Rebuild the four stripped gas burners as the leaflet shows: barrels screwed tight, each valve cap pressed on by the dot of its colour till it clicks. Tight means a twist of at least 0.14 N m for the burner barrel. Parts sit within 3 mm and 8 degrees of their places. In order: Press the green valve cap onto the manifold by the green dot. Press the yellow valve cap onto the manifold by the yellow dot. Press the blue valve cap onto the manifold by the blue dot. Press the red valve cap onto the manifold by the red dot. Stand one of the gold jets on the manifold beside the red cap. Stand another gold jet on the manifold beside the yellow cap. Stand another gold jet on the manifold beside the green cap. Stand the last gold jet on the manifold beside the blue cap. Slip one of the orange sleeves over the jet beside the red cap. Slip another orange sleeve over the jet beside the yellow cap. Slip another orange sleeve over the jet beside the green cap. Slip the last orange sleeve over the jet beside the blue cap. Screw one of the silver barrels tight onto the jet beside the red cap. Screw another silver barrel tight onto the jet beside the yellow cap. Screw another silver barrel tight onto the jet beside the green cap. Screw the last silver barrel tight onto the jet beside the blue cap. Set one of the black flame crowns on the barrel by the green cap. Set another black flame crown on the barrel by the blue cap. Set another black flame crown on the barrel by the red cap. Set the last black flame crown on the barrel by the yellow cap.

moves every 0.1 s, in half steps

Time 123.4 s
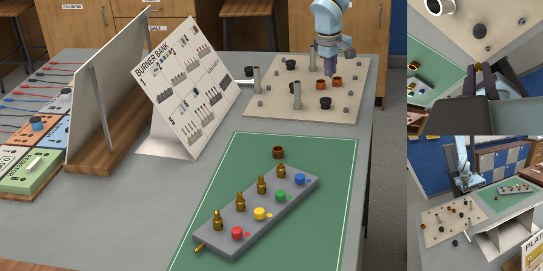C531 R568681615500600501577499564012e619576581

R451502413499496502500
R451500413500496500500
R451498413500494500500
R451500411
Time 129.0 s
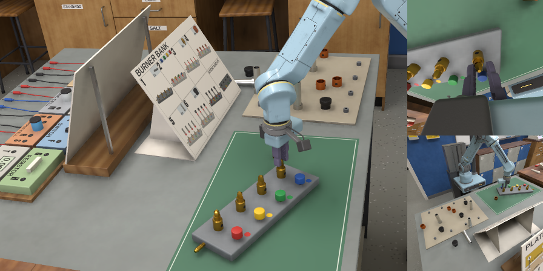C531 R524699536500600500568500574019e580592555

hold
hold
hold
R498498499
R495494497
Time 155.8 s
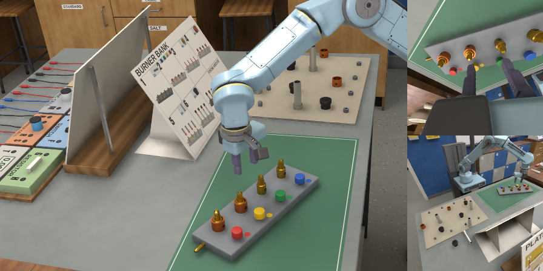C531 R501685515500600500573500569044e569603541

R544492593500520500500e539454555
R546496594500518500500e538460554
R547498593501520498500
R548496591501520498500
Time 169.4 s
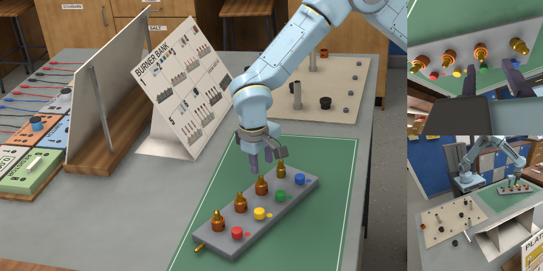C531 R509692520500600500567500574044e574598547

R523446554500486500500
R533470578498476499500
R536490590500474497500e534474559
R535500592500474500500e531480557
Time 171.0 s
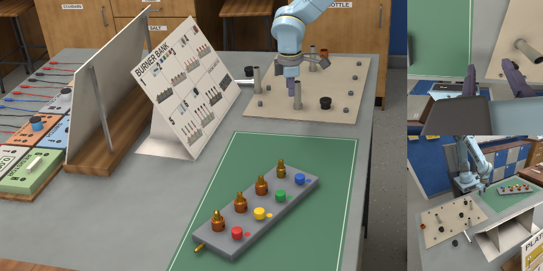C531 R541684599500600500498500600044e605584586

R538500591500474500500
R535498592500476500500
R534498591501476498500
R534498593501476498500
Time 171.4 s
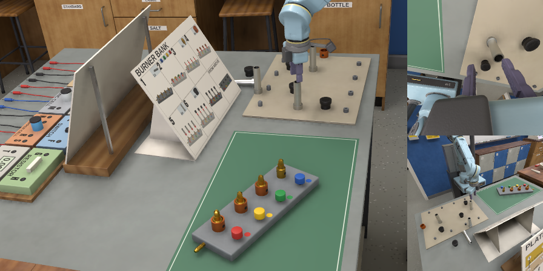C531 R548683617500600500481500598044e611585595

R536498594500476500500e531514549
R537500593500476500500
R537500596500474500500
R536500594500474500500
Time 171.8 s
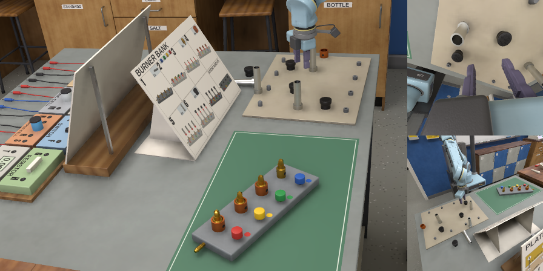C531 R557683641500600500460500592044e617589606

R537500593502476501500
R535504592502476501500
R535504592500476500500
R540504595500476500500
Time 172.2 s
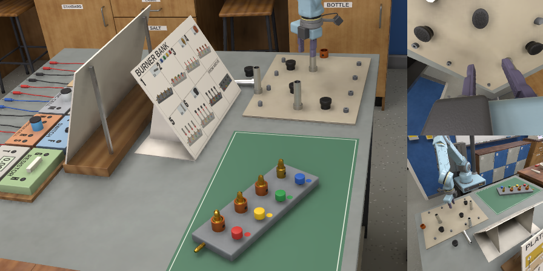C531 R564684659500600500446500584044e622594616

R540502592500476500500
R538500591500474500500
R537500593500474500500
R537500593502476501500e516548546
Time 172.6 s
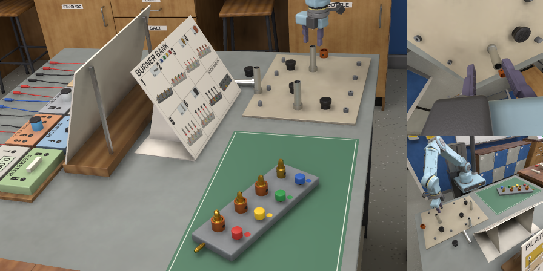C531 R573684679500600499431500572044e626603625

R534500593502476501500e513552547
R534500593500474500500e505556545
R534500596501474498500e496564544
R537504593501476498500
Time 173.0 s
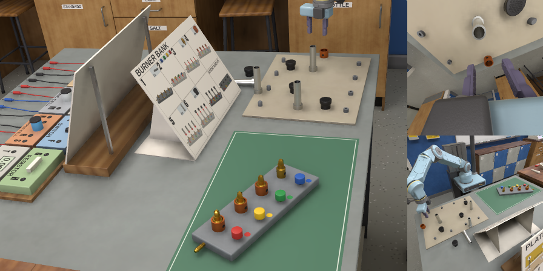C531 R581684702500600500417500556044e627615635

R536514590500474500500
R532530579500476500500
R522550552500486500500
R510562524
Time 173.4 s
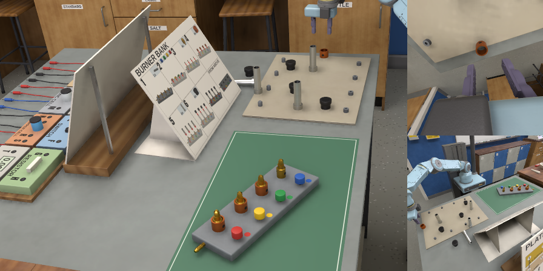C531 R587692716500600499410500544044e624633643

R506560509502498501500
R503552502
R501538498
R498526499
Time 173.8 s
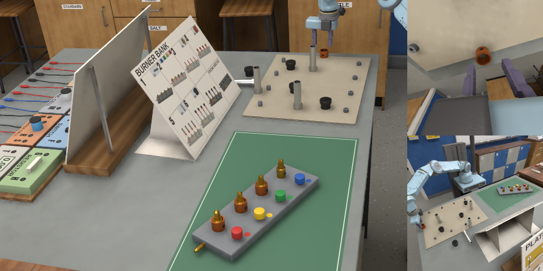C531 R588701717500600500410500544044e625637645

R500514500
hold
hold
hold
R500504503
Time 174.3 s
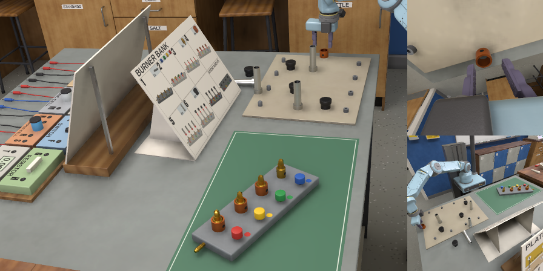C531 R588703717499600500410500544044e625638646

R502512504
R502518501
R502518501
R500518500
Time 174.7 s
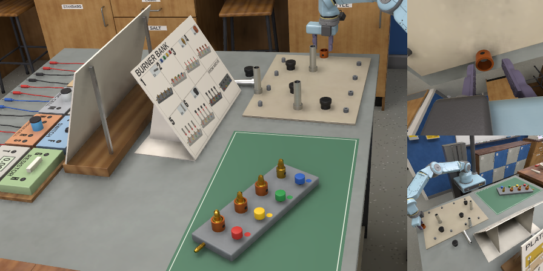C531 R588707718500600500410500544044e625640646

R500516500
R500512500
R500510500
R500506500
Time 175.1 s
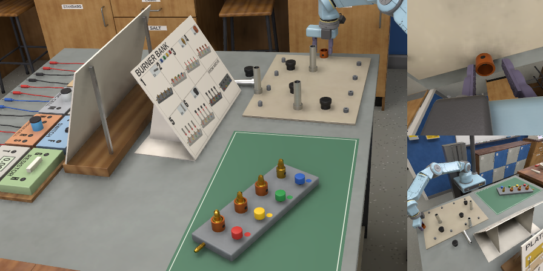C531 R588710717500600500410500544044e625641647

hold
hold
R500500500500500500476
hold
hold
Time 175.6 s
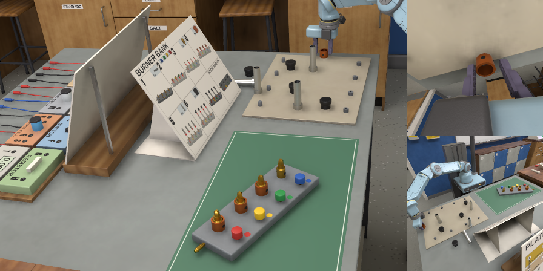C531 R588710717500600500410500544036e625641647

hold
hold
hold
hold
hold
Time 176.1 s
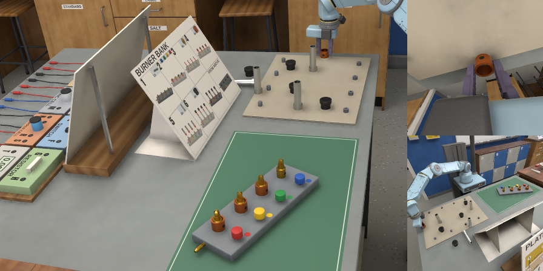C531 R588710717499600500410500544030e625641647

R500484500
R502466501
R500448500
R500438500
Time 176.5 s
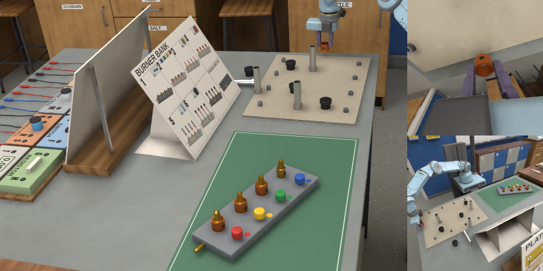C531 R588701718499600500410500544030e625638646

R500428500
R498422499500502500500
R491424479500508500500
R484436454498514499500e514430473
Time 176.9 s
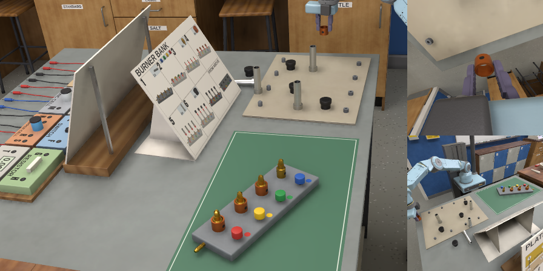C531 R587685714499600500412500547030e624631643

R476462434498518499500e523420465
R470488422500524500500e521422461
R465498411500526500500e516426457
R468498408500528500500e510432455
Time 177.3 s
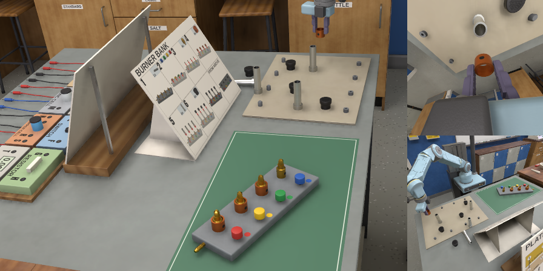C531 R580682697500600500422500562030e628614635

R469500406500528500500e503440455
R466504404500528500500e497446456
R464502403500528500500
R464498403500528500500
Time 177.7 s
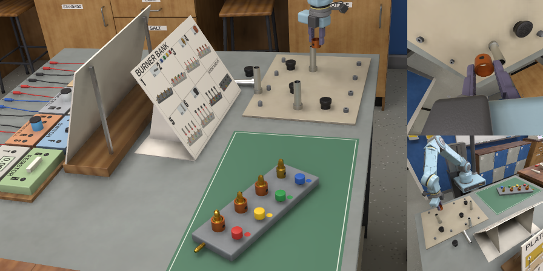C531 R573683676500600501437500578030e627601625

R464498403498528499500
R464496403497530500500
R464496406499528502500
R464498406500528500500
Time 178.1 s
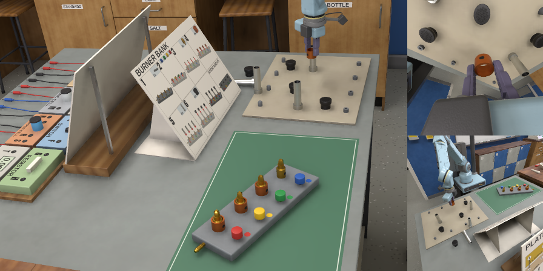C531 R566682657500600500453500588030e623592614

R467500405500528500500
R470498405500528500500
R469498406500528500500
R465500408500528500500
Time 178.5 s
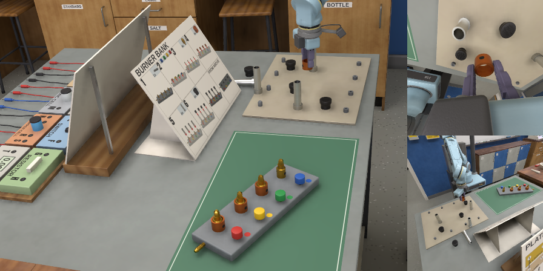C531 R558682634500600500476500597030e618586603

R464502406498528499500e479484460
R469500406498528499500e481486462
R467500405500528500500e478486455
R465498401500528500500e475488453
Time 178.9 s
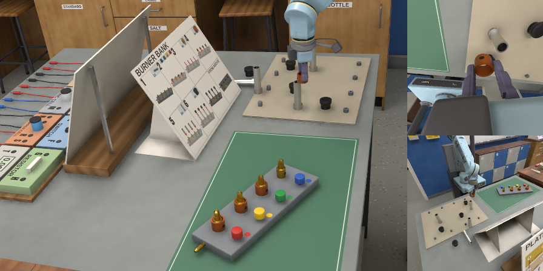C531 R551682613500600500497500600030e613583593

R464500403500528500500e474490457
R464502403500528500500
R463502404500528500500
R466500407500528500500
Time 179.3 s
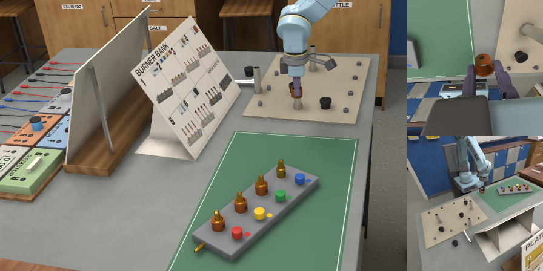C531 R543682592500600501518499598030e607581584

R469500406500528500500
R468500403499530502500
R468500403499528502500
R467500405498528499500
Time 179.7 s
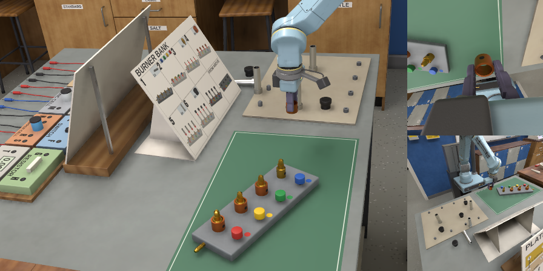C531 R536682571500600500539500592030e601581574

R466500404498528499500
R466500407500528500500
R466500407500528500500
R463500407500528500500e465516463
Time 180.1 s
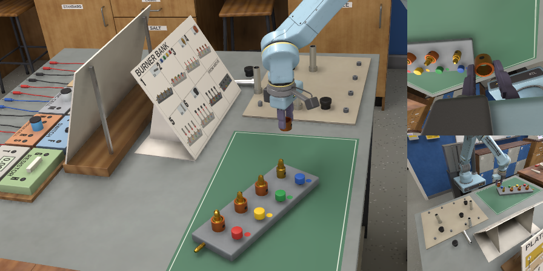C531 R528682550500600500558500582030e594583564

R465506411500528500500
R469514419500526500500
R478532442499518502500
R488550469
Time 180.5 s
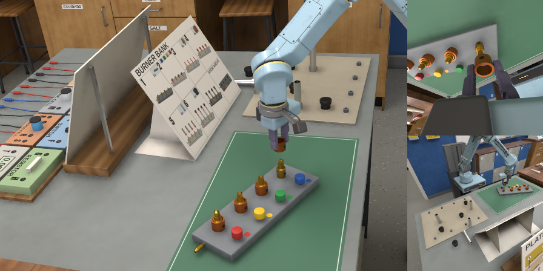C531 R522688535500600500570500571030e586588557

R495552489
R500548497500500500500
R502536501
R502524501
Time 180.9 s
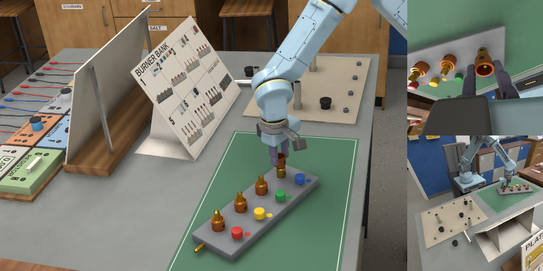C531 R522697534500600500571500571030e580592555

R501512498
hold
R500500500
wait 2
R502502501
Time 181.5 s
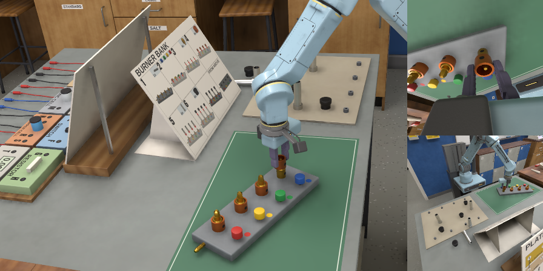C531 R522698534500600500570500571030e579593555

R503504502
R503504502
R502504501
R500504500
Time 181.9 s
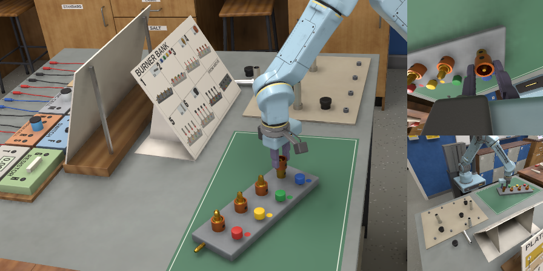C531 R523699534500600500570500571030e579593555

R500504500
R500504500
R502504501
hold
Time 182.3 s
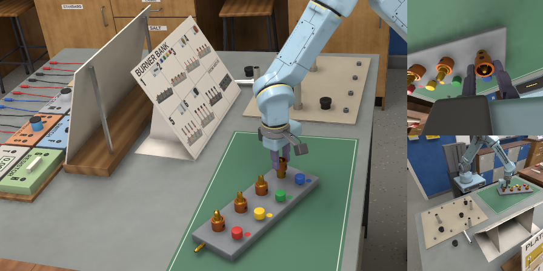C531 R523700534500600500570500571030e579593555

hold
R500500500
hold
R500502500
R500504500
R500504500
R500504500
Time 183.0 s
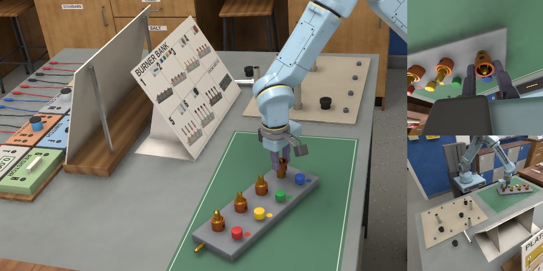C531 R523701534500600500570500571030e578593555

hold
hold
hold
R500504500
R500510500
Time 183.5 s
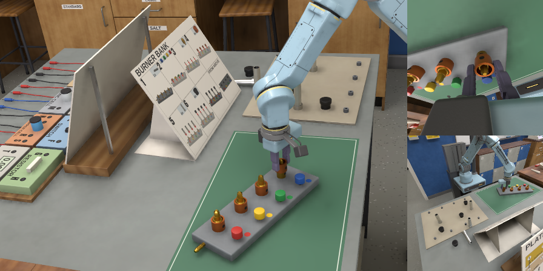C531 R523701534500600500570500571030e578594555

R500514500
R500514500
R500512500
R500512500
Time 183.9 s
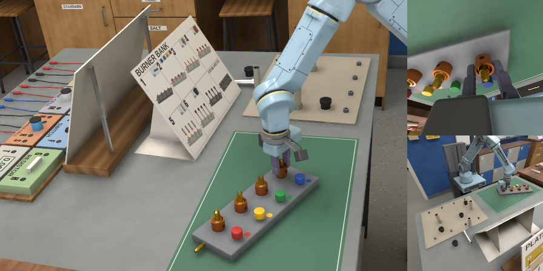C531 R523704534500600500570500571030e577595555

R498510499
R498508499
hold
hold
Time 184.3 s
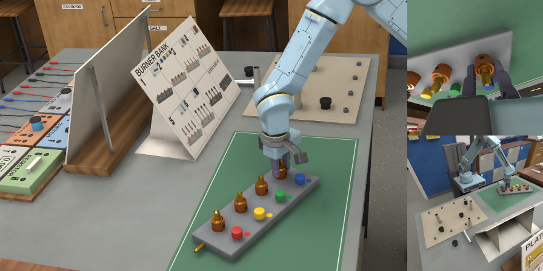C531 R523706534500600500570500571030e576596555

R500502500500500500514
hold
hold
hold
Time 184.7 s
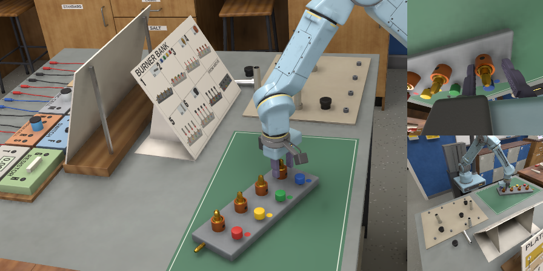C531 R523706534500600500570500571044e576596554

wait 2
R498498499
R497496498
R497482498
R500466497
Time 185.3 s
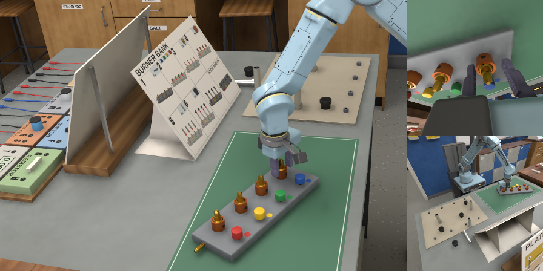C531 R522705534500600500570500571044e576595554

R501450498
R502440501500500500492
R503428510
R506426519500496500500e540470519
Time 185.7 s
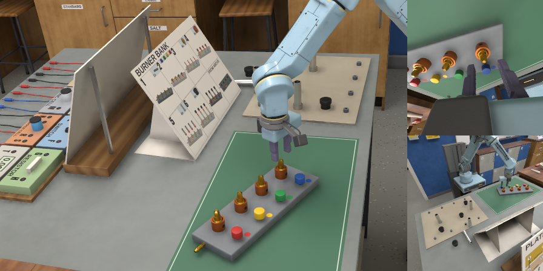C531 R523691534500600500570500571036e583589555

R511444533500482500500
R515468548500470500500
R516486553500466500500
R517494559500464500500
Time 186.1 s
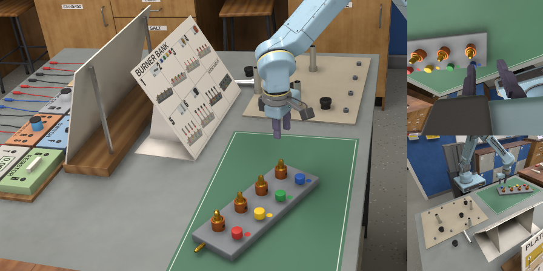C531 R525683542499600500558500581036e590585562

R518498564501464498500
R521500567501464498500
R521498567500464500500
R520496568500462500500
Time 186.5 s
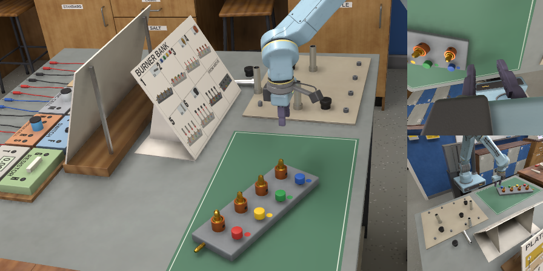C531 R530682558500600500531500595036e595583569

R519498566500464500500
R519500566500464500500
R519500566500464500500
R518498564500464500500
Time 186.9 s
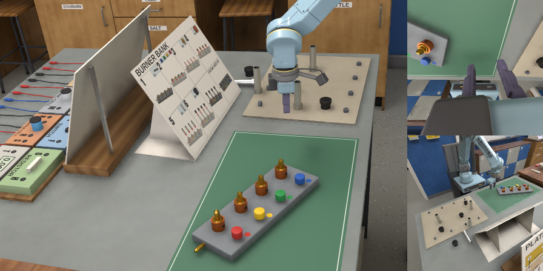C531 R534682573500600500503500600036e600582577

R518498564500464500500
R521498567500464500500
R524498566500464500500e524502539
R524496566500464500500e526502539
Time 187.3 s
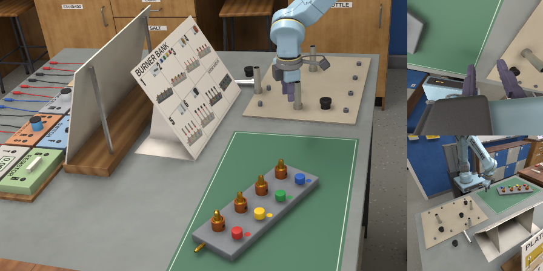C531 R539681587500600500475500597036e605583585

R519498566500464500500e522504535
R516498563500464500500e518506533
R519498566500464500500e520506534
R521498567500464500500e523508534
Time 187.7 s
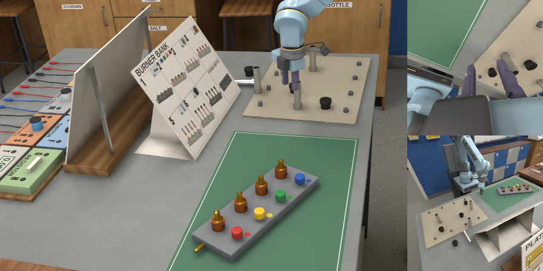C531 R543681602500600500450500587036e610584592

R522498565500464500500e523508534
R521496567502464501500e524508532
R521496564502464501500
R518500560500464500500
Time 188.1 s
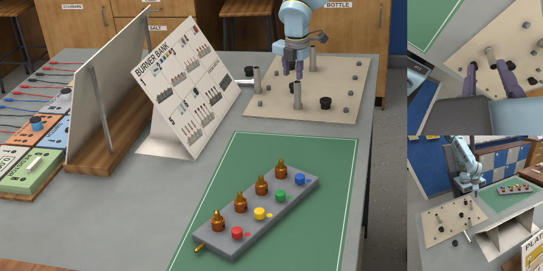C531 R547680614499600500431500572036e615585599

R515504550500468500500
R512506538500474500500
R509514529501484498500
R505524523500494500500
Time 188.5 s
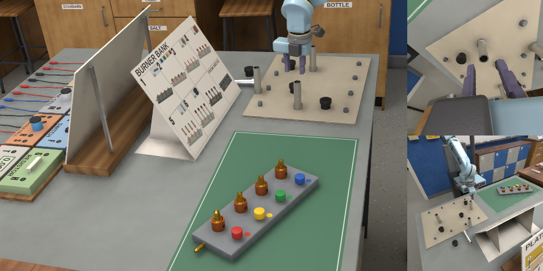C531 R551682625500600500416500554036e617588605

R504526515500498500500
R504522505
R500512500
R500504500
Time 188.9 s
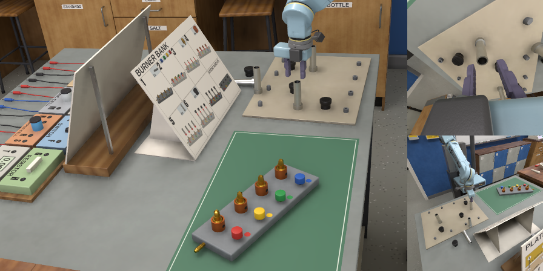C531 R551686627500600500415500553036e616590607

hold
hold
R500508500
R500518503
R500528503
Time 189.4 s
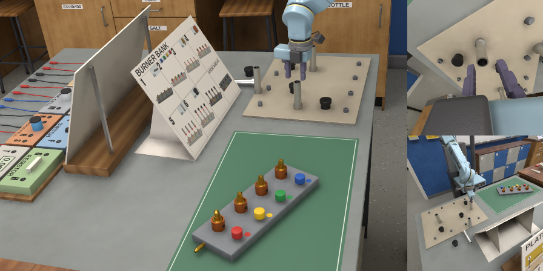C531 R551688627500600500415500553036e615591608

R500532500
R498534499
R497536500
R499534502
